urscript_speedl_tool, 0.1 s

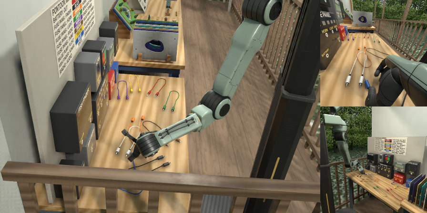R -49 936 1057, -44 87 24, 54 4 84, 22, tips 22 28 129, 22 85 131, 8 53 90, -14 49 79. Base. Camera 964, 3 54 84, 100 -6 0

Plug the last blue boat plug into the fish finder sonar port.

speedl(in_tool([0.064, -0.008, 0.088, -0.20, -0.01, 0.05]), a=5)
rq_move(208)
set_thumb([0.000, 0.000, 0.000])
set_index([0.000, 0.000, 0.000])
set_middle([0.000, 0.000, 0.000])
set_ring([0.000, 0.000, 0.000])
set_base([0.000, 0.000, 0.00])
